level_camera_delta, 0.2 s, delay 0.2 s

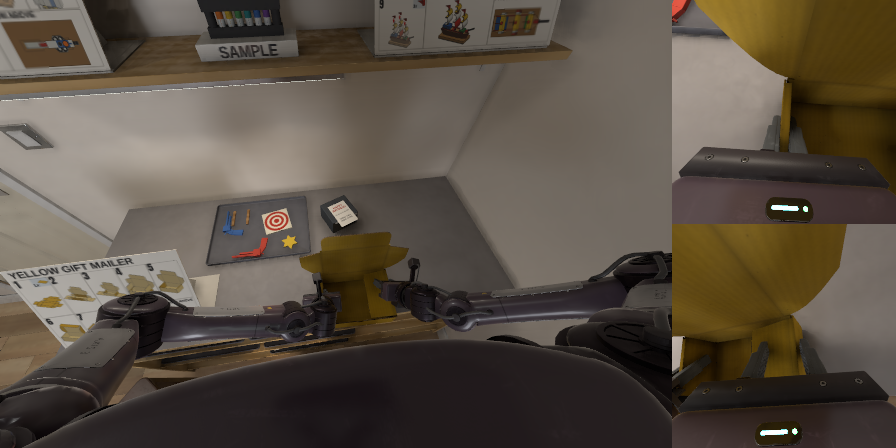R 158 714 271, -27 79 55, 96 26 9, 44. L -48 753 249, -7 82 57, 100 1 10, 9. Base. Head -9 54. Camera 1591, 0 81 58, 100 0 0

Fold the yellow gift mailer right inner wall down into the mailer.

R498509500501500488499 L501500500501501500497 B500500500
